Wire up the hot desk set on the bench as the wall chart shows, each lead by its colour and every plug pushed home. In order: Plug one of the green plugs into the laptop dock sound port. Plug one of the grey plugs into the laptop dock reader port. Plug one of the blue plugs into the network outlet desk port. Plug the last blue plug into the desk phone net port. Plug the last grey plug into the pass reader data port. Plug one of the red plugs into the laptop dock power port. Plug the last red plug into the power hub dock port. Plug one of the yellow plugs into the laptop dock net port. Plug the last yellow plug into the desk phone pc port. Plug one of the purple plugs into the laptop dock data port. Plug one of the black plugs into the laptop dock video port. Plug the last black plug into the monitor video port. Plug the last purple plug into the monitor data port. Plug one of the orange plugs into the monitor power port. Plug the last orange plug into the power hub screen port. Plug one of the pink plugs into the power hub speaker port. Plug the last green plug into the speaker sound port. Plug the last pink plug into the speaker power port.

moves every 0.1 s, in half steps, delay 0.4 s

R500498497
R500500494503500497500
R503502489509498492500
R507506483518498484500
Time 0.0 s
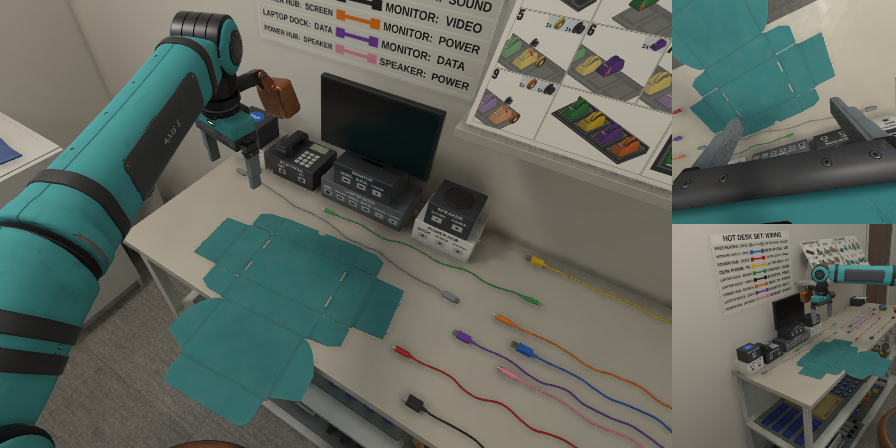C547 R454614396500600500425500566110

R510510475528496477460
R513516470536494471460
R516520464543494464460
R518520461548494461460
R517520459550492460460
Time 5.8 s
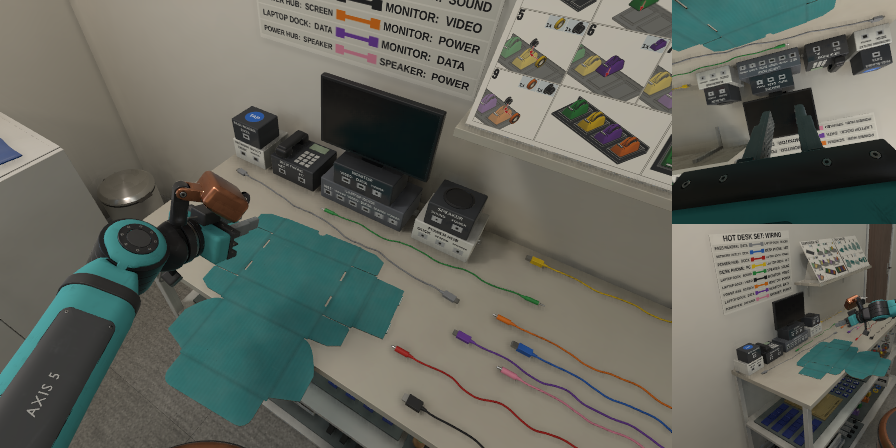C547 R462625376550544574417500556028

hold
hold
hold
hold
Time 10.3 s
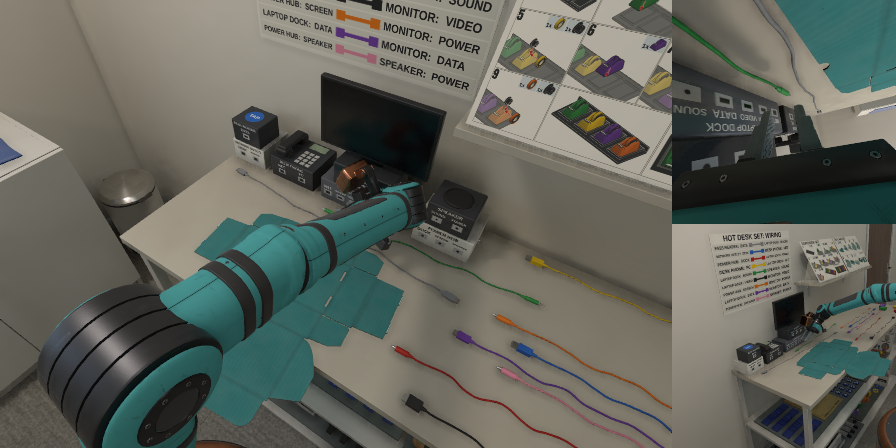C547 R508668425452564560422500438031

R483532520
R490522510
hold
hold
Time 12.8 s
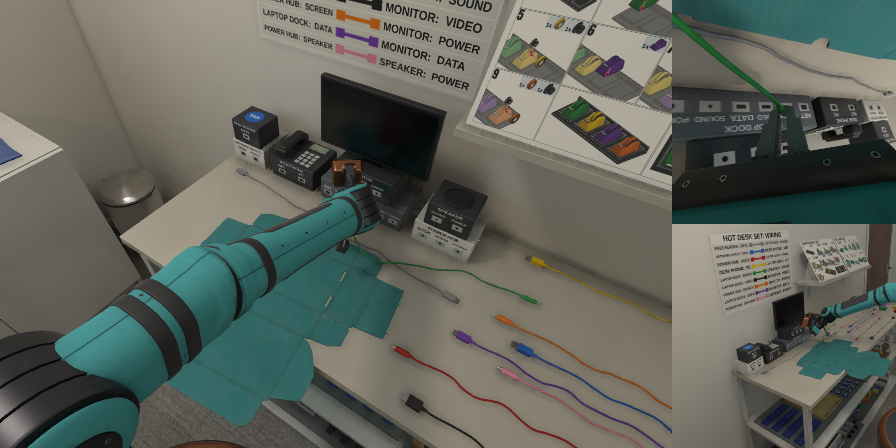C547 R509666425497569573400499497009

R542504467507548496500
R537508473509540495500
R532518487506530495500
R527528499504520495500
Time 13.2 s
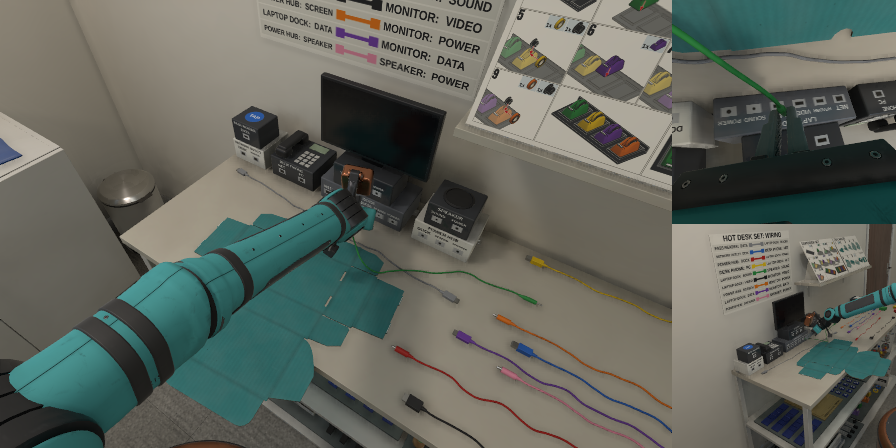C547 R517667419523568569405499532009

R521534508502512499500
R515530509502506499500
R509518506
hold
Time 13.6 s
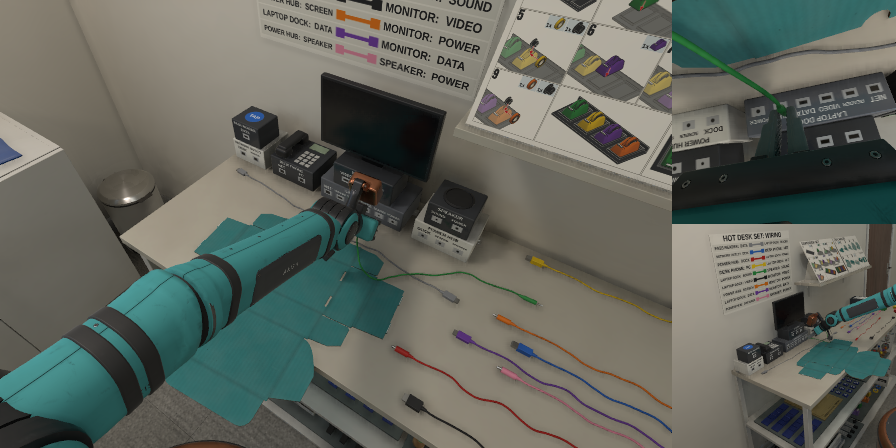C547 R523668415539565565415500552009

hold
hold
R499498498
hold
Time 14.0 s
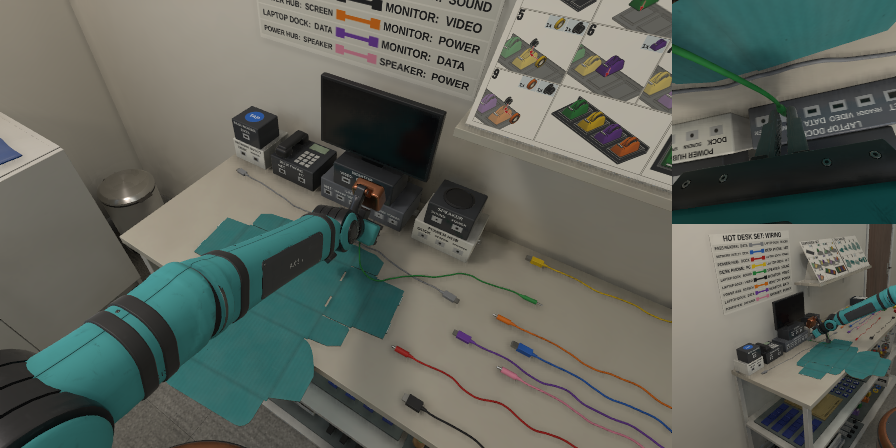C547 R526673417542564564417500555009

R501498502
R503498505
R507498510
R509498511
R509498511
R508498509
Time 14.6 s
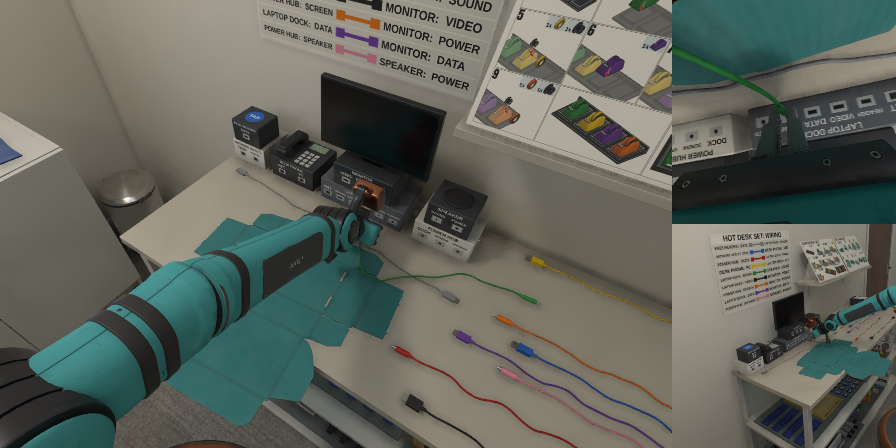C547 R526674417542564564417500555009

R508498509
R508496512
R508496512
R508498512
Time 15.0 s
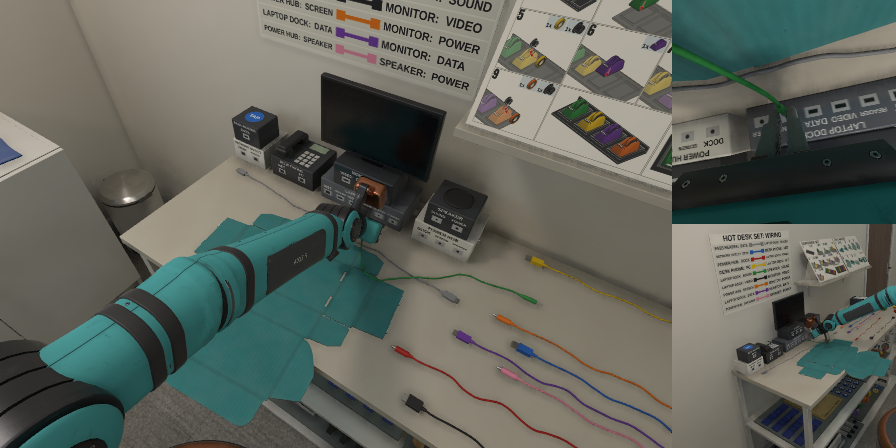C547 R527674419542564564417500555009

R508498512
R509498511
R508498512
R508498512500500500500
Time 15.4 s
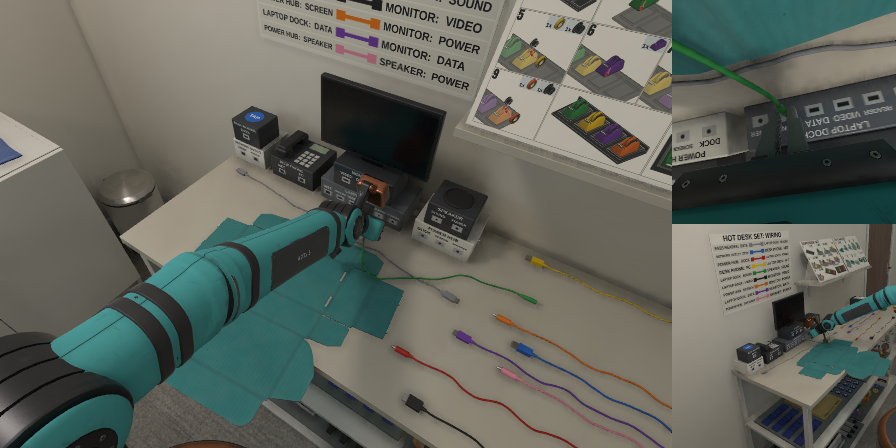C547 R529674421542564564417500555009

R508498512
R509498513
R511498512
R511498512
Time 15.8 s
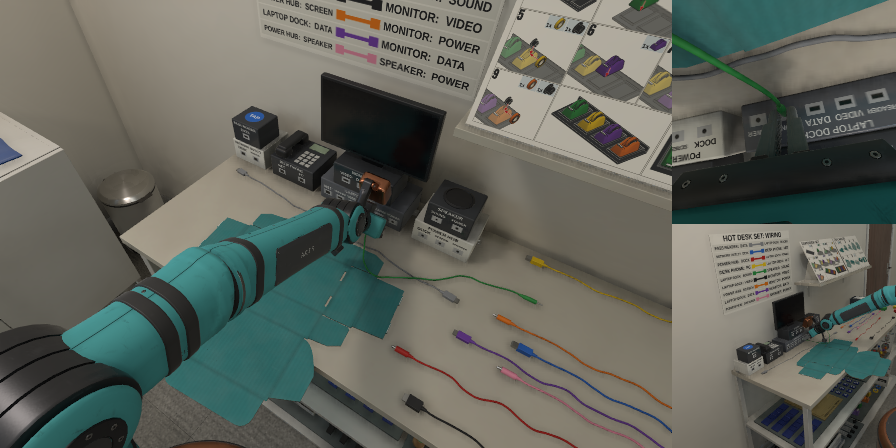C547 R530674423542564564417500555009

R509498511
R510498512
R499498498500500500500
R499498498502500499500
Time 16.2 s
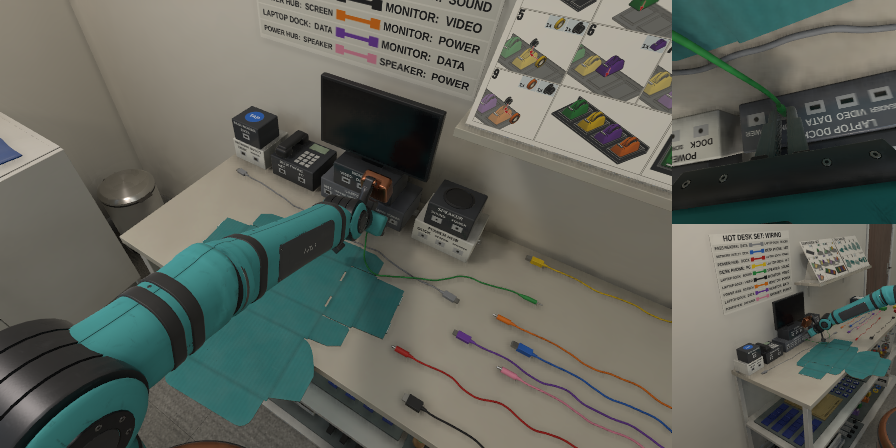C547 R531674424542565563417500555009

hold
hold
hold
hold
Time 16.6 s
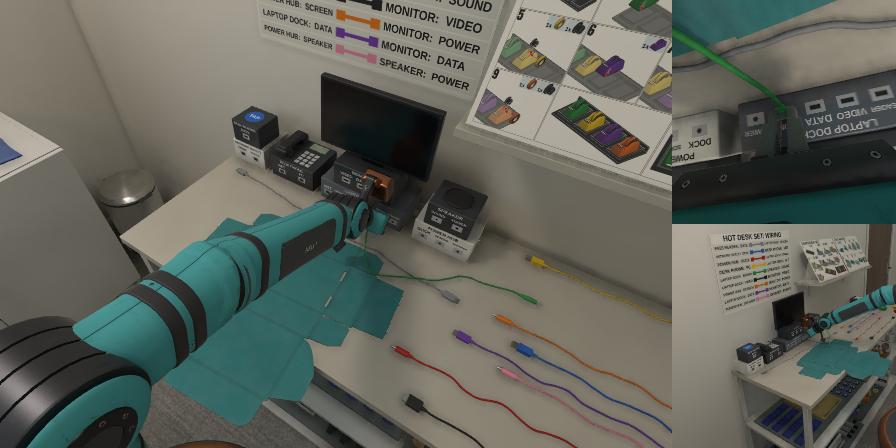C547 R531674424541566563417500555009

R501498497502500499515
R501498497502500499508
R501496497
R494482492
R487466484
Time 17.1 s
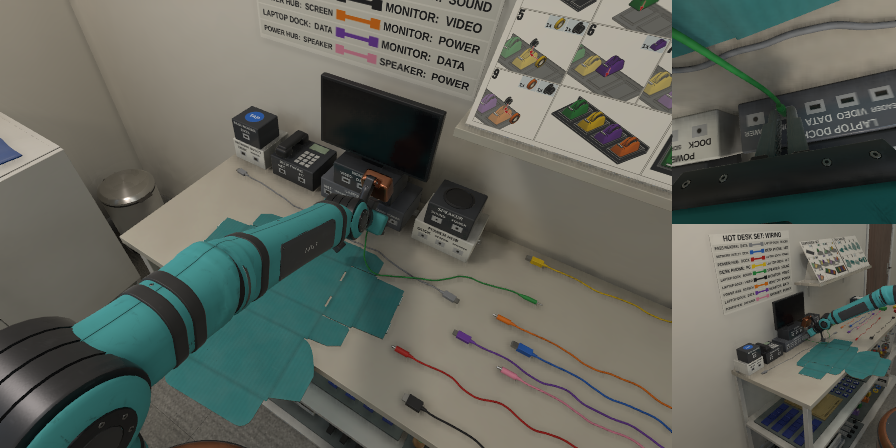C547 R531674424542565563417500555012

R462452489498492501500
R435446503497480502500
R403456530495464503500
R378472554495452503500
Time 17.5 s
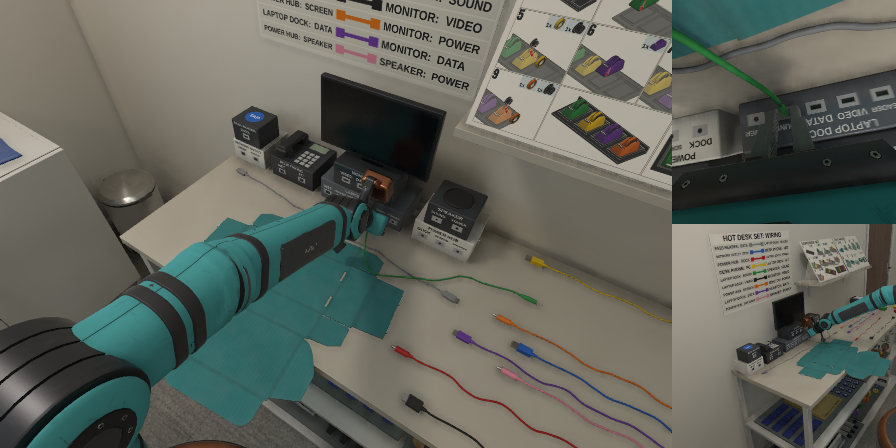C547 R531673424542565564417500555017

R361484572495444503500
R356488580496440502510
R355488580498438501500
R356492579501436502500
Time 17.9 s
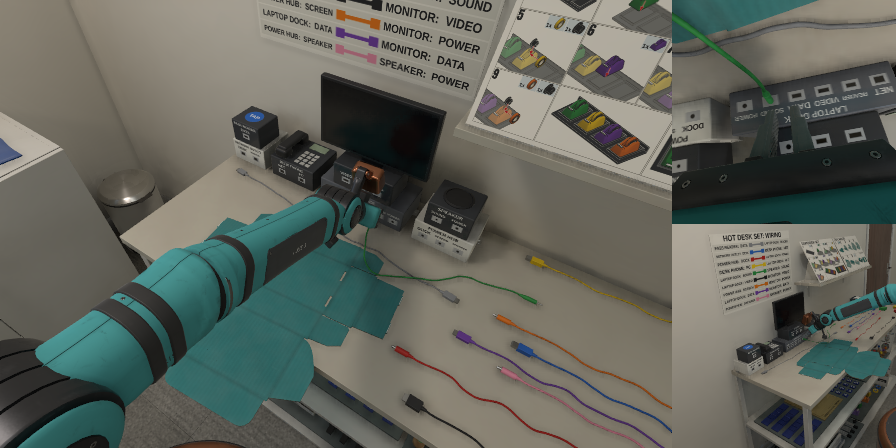C547 R521666425534566567411500545017

R358492575502436502500
R357496574504436502500
R360498571504438502500
R361502571504438502500
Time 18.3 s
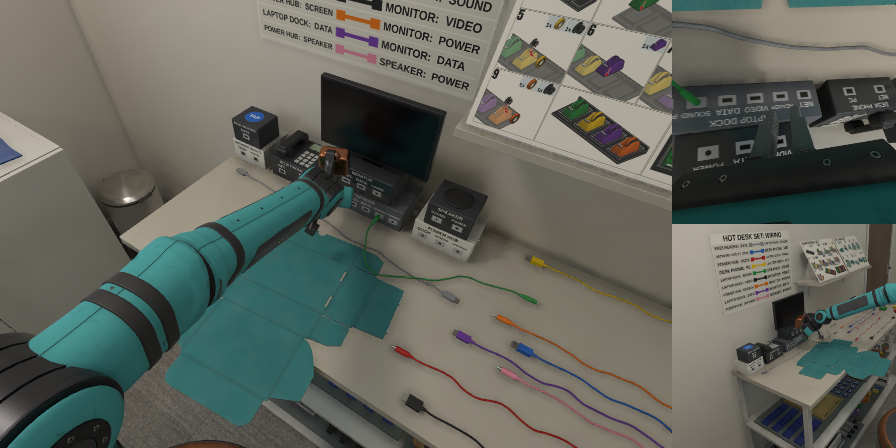C547 R498664438512568572401501515017

R364506569506438503500
R368510566505438503500
R377512561507442504500
R389512553505446504500
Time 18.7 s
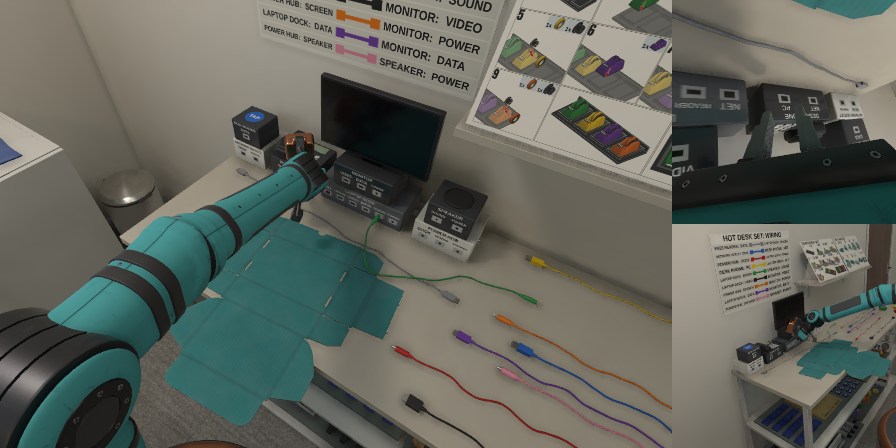C547 R476664449487568572402501481027

R410510543504456505500
R431508533504466505500
R457506519502478504500
R478500508
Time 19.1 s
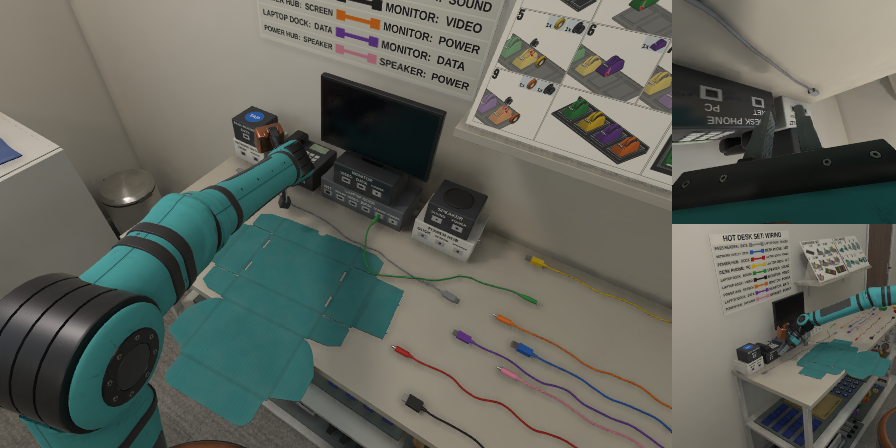C547 R458666459466566567411501454027

hold
hold
hold
hold
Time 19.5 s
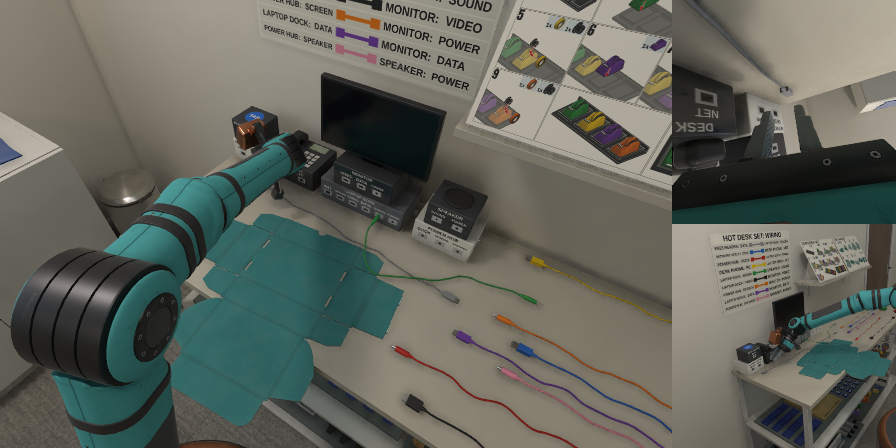C547 R445667466451564559423500436027

hold
hold
R501496496
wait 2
R508480488
R517462477
R530434462
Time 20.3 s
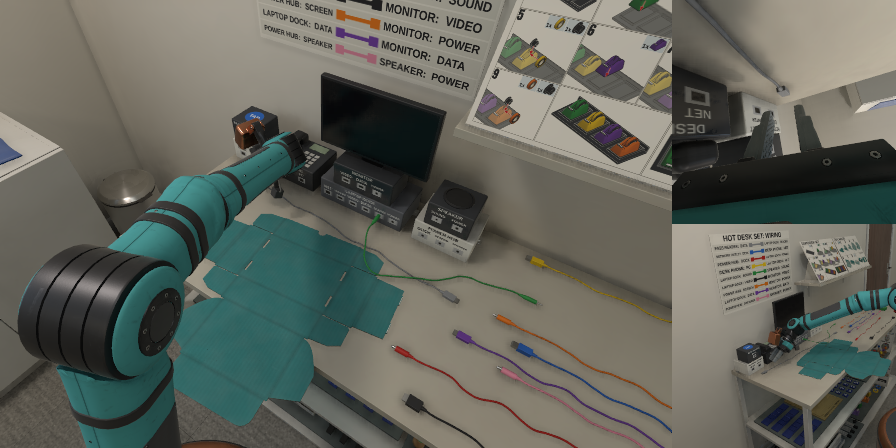C547 R444668466450564558424500435027

R540412450
R545398444
R547394443
R540408450
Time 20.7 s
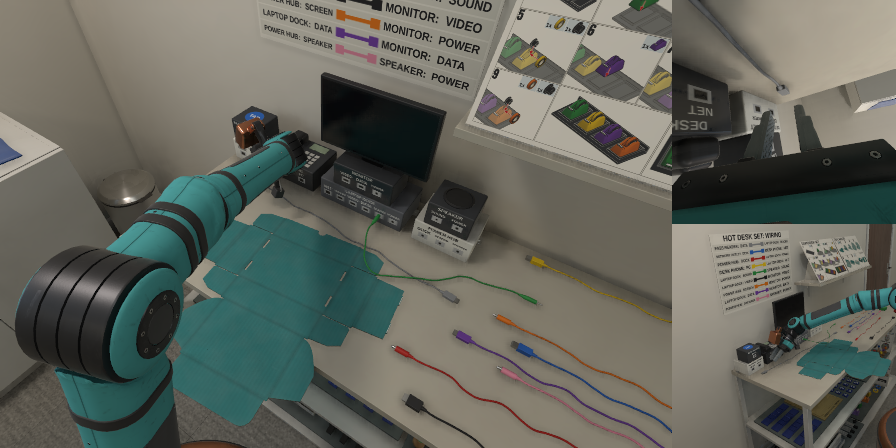C547 R445666465450564558424500435027

R531428461
R519454474
hold
hold
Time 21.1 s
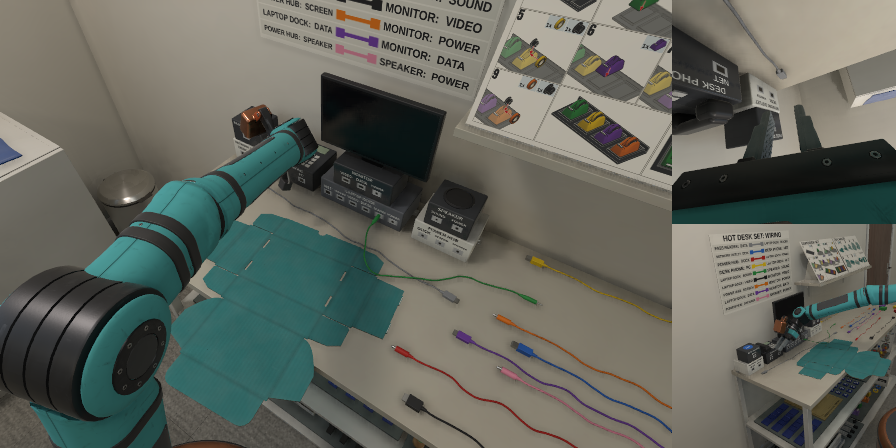C547 R452651457450563559424500435027

hold
hold
R492510506500500500506
R483524517
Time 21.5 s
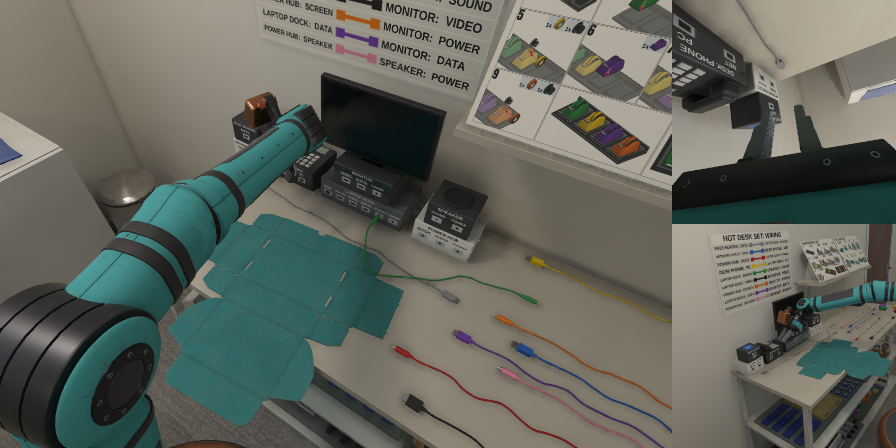C547 R456642452450564558424500435027

R468546531
R456562542
R446578554501498498500
R438590563
R436600571500496500500
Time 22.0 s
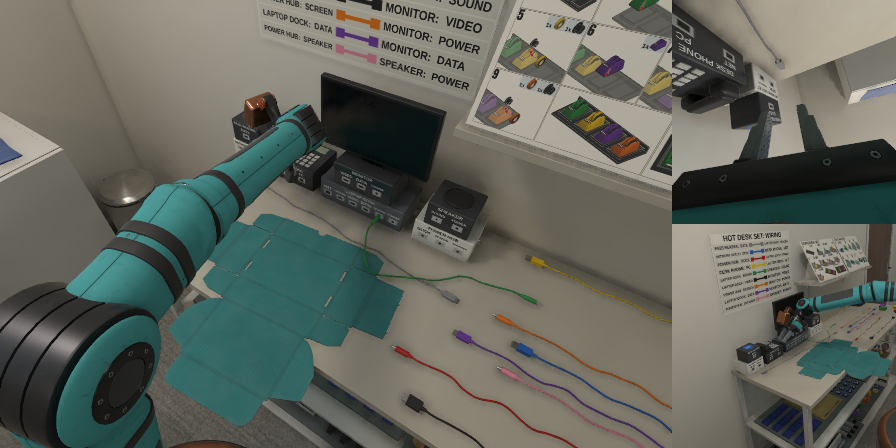C547 R455644453450564558424500435033

R437600572
R445596566
R454586555
R467568537
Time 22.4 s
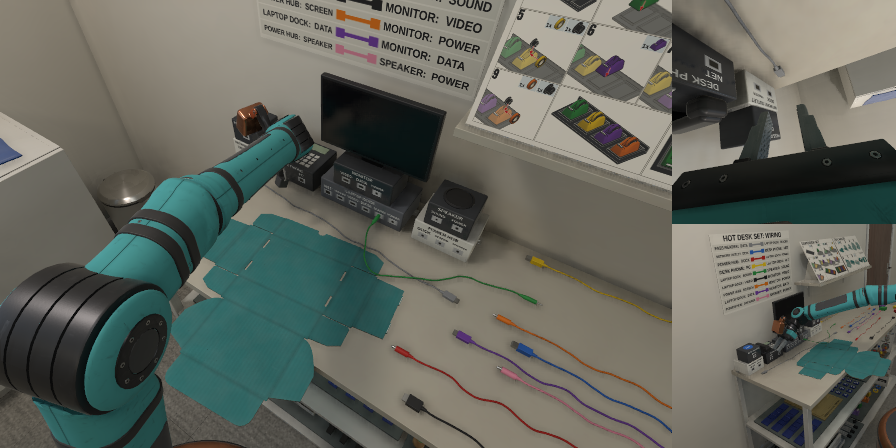C547 R446657463450564558425500434033

R479550524
R487532512
R492520506
hold
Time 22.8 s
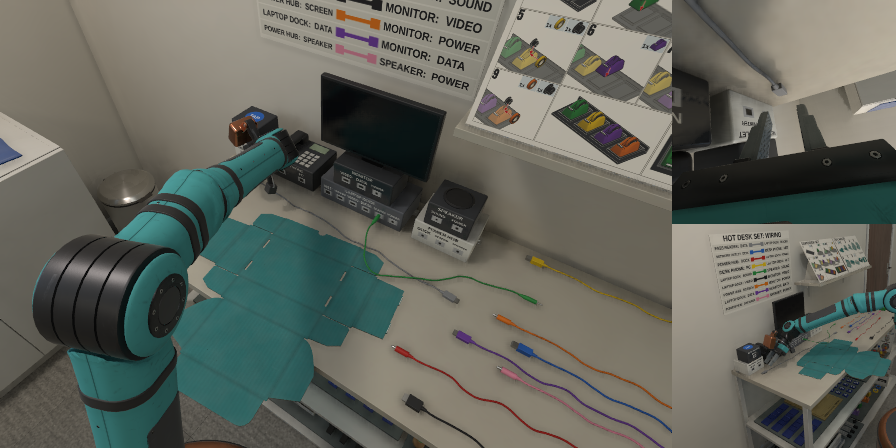C547 R438672473449564557426500433033

hold
hold
hold
R501496499501498499467
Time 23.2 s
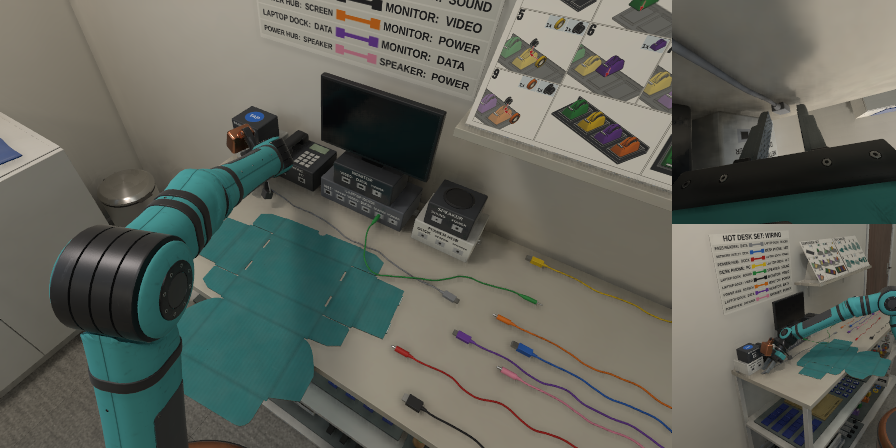C547 R435679476449564557425500433033

hold
hold
R500498497500500500500
R498488493
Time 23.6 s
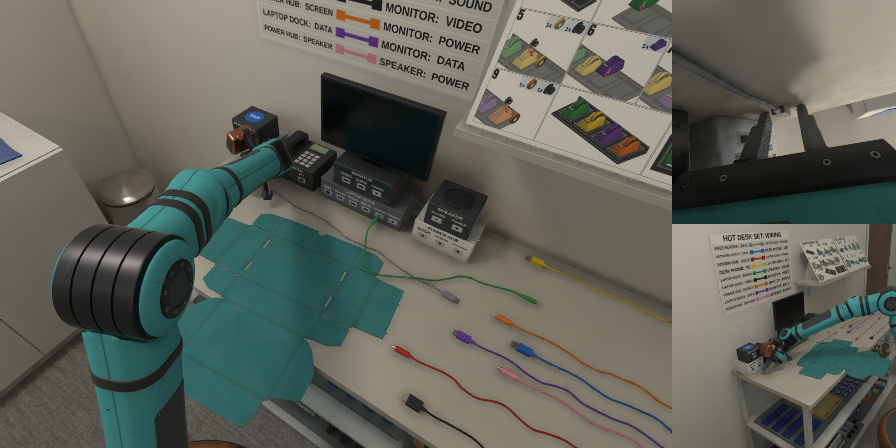C547 R435680476449564557426500433024

R494472486
R503454476500510500500
R524446465499522499500
R553446453497538497500
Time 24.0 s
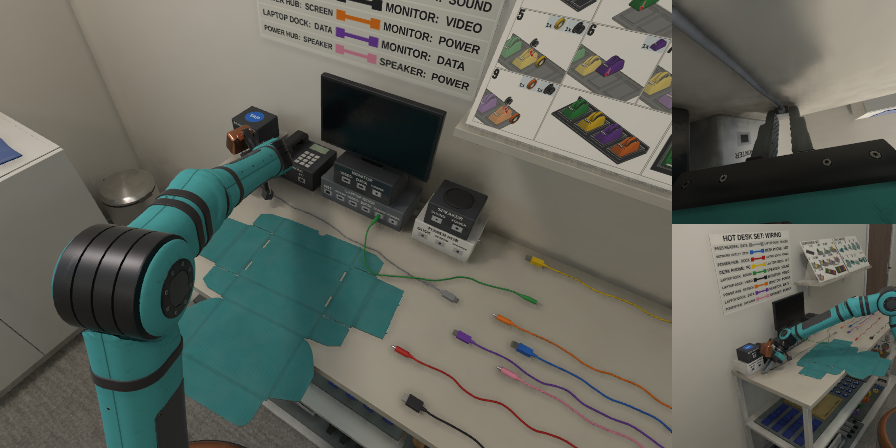C547 R435680476449564557426500433015

R576452446495550496500
R590460443494558495500
R597468441493562496500
R601476438493562496500
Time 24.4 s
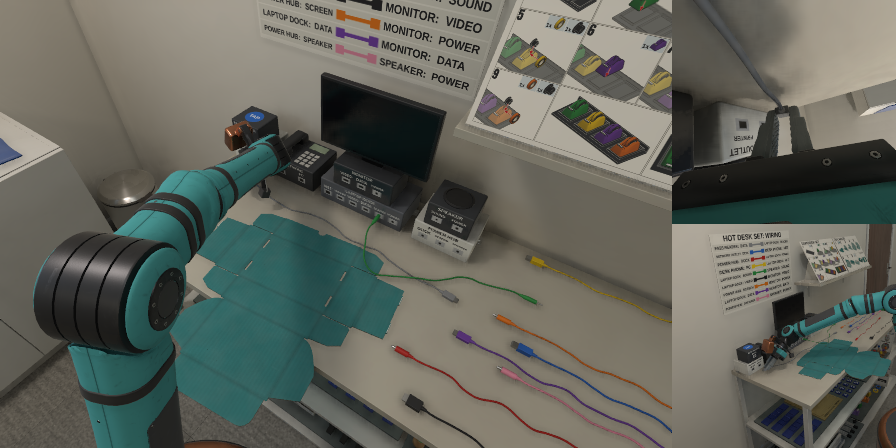C547 R436674473452564560422500438015

R606480437494562498500
R608484435497562497500
R611488432499564498500
R610492432498564498500
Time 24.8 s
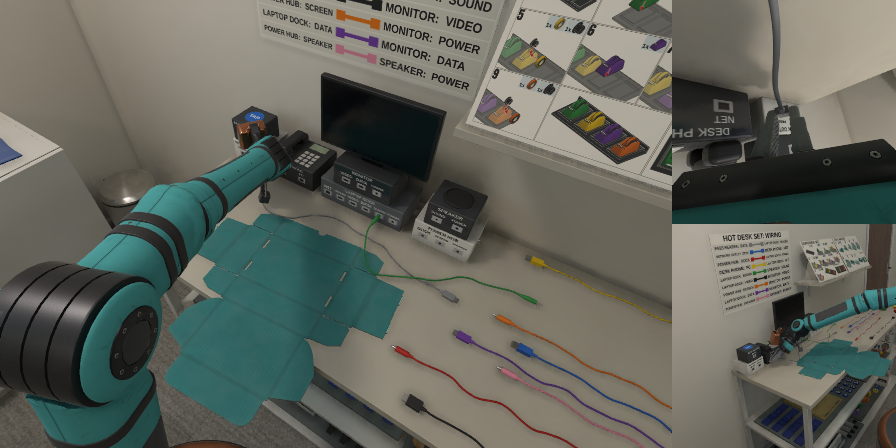C547 R452668463476568570405500468015

R611494429500562498500
R612498429502560498500
R613500429506558497500
R611504432507556497500
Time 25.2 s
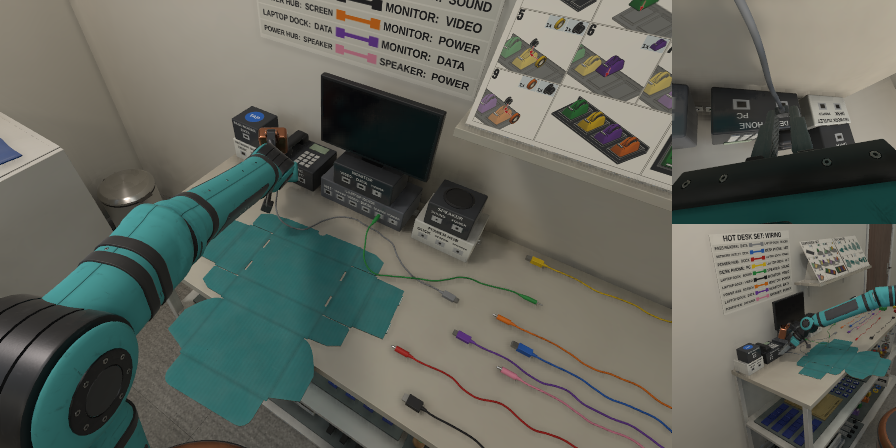C547 R467666454498569572400500498015

R604506434509552495500
R595514445507546495500
R576524464507534495500
R558532486504524495500
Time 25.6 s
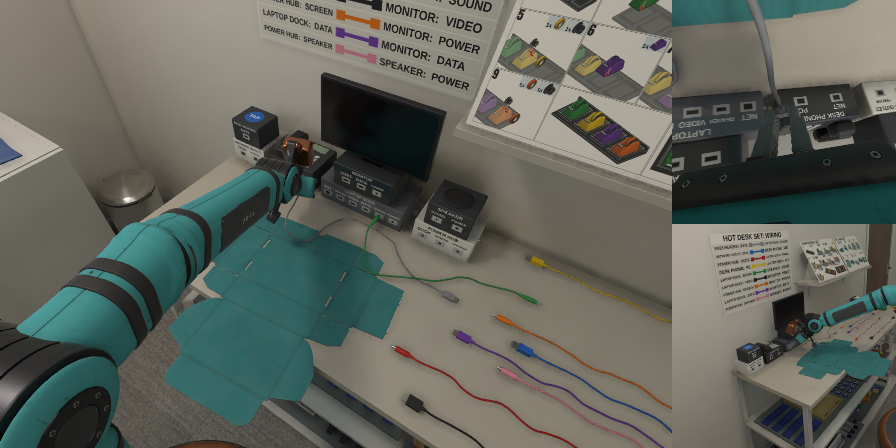C547 R487666442525568570406500534015

R536534502
R520528509
R509516506
hold
